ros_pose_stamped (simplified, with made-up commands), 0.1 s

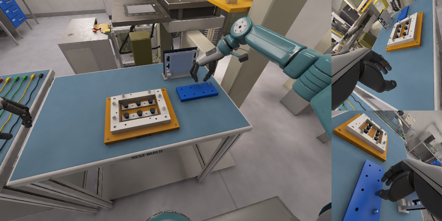R 615 -293 68, 0 3 -100, 34 94 3, 22, tips 15 28 125, 24 65 125, 6 65 125. L 450 320 136, 3 -3 -100, -70 71 -4, 29, tips 15 -25 124, 23 -69 125, 6 -69 126. Base. Head -14 50. Camera 164 -19 445, 62 -16 -77, -24 -97 0
right_pose: {position: {x: 0.6151, y: -0.2926, z: 0.0685}, orientation: {x: -0.172, y: -0.985, z: -0.013, w: 0.001}}
right_gripper: {position: 0.0219}
right_thumb: {thumb_x: 0.0149, thumb_y: 0.0281, thumb_z: 0.1245}
right_index: {index_x: 0.0240, index_y: 0.0647, index_z: 0.1252}
right_middle: {middle_x: 0.0059, middle_y: 0.0654, middle_z: 0.1252}
left_pose: {position: {x: 0.4505, y: 0.3198, z: 0.1364}, orientation: {x: -0.381, y: 0.924, z: -0.018, w: 0.006}}
left_gripper: {position: 0.0292}
left_thumb: {thumb_x: 0.0151, thumb_y: -0.0248, thumb_z: 0.1244}
left_index: {index_x: 0.0234, index_y: -0.0689, index_z: 0.1251}
left_middle: {middle_x: 0.0063, middle_y: -0.0690, middle_z: 0.1256}
base: {forward: 0.0000, left: 0.0000, turn_left: 0.000}
head: {pan: -0.243, tilt: 0.871}

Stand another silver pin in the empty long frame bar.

right_pose: {position: {x: 0.6190, y: -0.2996, z: 0.0604}, orientation: {x: -0.173, y: -0.985, z: -0.008, w: -0.001}}
right_gripper: {position: 0.0222}
right_thumb: {thumb_x: 0.0149, thumb_y: 0.0274, thumb_z: 0.1237}
right_index: {index_x: 0.0239, index_y: 0.0648, index_z: 0.1252}
right_middle: {middle_x: 0.0059, middle_y: 0.0655, middle_z: 0.1252}
left_pose: {position: {x: 0.4503, y: 0.3199, z: 0.1364}, orientation: {x: -0.381, y: 0.924, z: -0.018, w: 0.006}}
left_gripper: {position: 0.0293}
left_thumb: {thumb_x: 0.0153, thumb_y: -0.0248, thumb_z: 0.1244}
left_index: {index_x: 0.0236, index_y: -0.0691, index_z: 0.1256}
left_middle: {middle_x: 0.0062, middle_y: -0.0691, middle_z: 0.1256}
base: {forward: 0.0001, left: -0.0001, turn_left: 0.000}
